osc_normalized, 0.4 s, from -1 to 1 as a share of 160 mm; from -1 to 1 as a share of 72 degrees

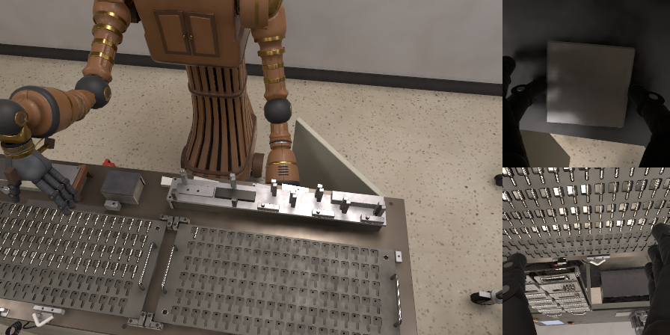R 762 -231 982, 34 1 -94, -1 100 1, 126, tips 0 -75 145, 23 74 147, 0 74 147, -23 74 147. L 636 373 454, 34 4 -94, 9 -100 -1, 88, tips 0 56 145, 23 -78 145, 0 -50 147, -23 -80 144. Camera 1099 355 1758, -54 -9 -84, -14 99 -2

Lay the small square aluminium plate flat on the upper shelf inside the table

[0.000, 0.000, 0.000, 0.000, 0.000, 0.000, -1.00, 0.000, 0.000, 0.000, 0.000, 0.000, 0.000, 0.000, 0.000, 0.000, 0.000, 0.000, 0.000, -0.003, -0.003, -0.001, 0.000, 0.000, 0.000, -1.00, 0.000, 0.116, -0.001, 0.000, -0.088, -0.054, 0.000, -0.147, -0.004, 0.000, -0.106, -0.063]
